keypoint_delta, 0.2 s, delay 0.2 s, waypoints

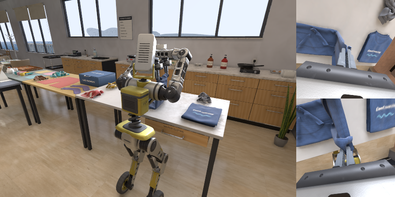R 83 322 1275, 17 98 -9, 85 -19 -49, 7. L 185 321 1468, 16 98 -9, 85 -19 -49, 5. Base. Camera 1448, 0 37 93, 100 -1 0

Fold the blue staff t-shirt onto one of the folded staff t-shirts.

R482504509487500509495502504 L483504509487504509495500505 B500500500
